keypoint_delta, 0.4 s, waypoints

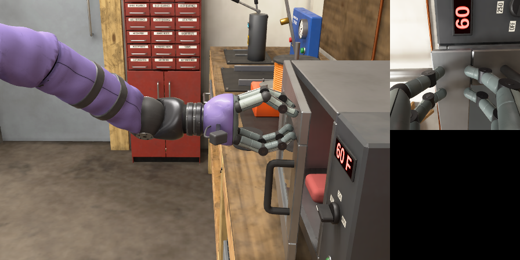R 164 271 714, 100 0 -5, 0 100 0, 27, tips 18 -21 147, 18 22 146, -18 21 146, -18 -21 146. Camera 1456, 0 37 93, 100 0 0

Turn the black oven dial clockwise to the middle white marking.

R538500489500495511500504511t500499500i500500500m500500500r500500500
